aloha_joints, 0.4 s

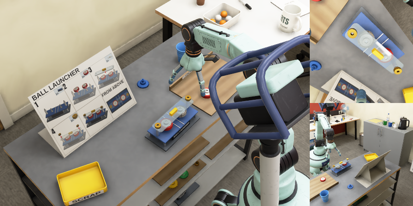R joints 28 1 99 6 70 -119, 370 -181 241, 0 0 -100, 0 100 0, 142, tips 0 -82 147, 71 41 147, -71 41 147. Torso joints 149. Base. Camera -67 865 1367, 34 -58 -75, -87 -49 -2
[0.483, 0.011, 1.731, 0.098, 1.224, -2.079, 1.00, 0.000, -0.082, 0.147, 0.071, 0.041, 0.147, -0.071, 0.041, 0.147, 0.149, 0.000, 0.000, 0.000]

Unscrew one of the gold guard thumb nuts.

[0.494, 0.039, 1.700, 0.100, 1.229, -1.901, 0.84, 0.000, -0.067, 0.146, 0.057, 0.033, 0.147, -0.057, 0.033, 0.147, 0.149, 0.000, 0.000, 0.000]
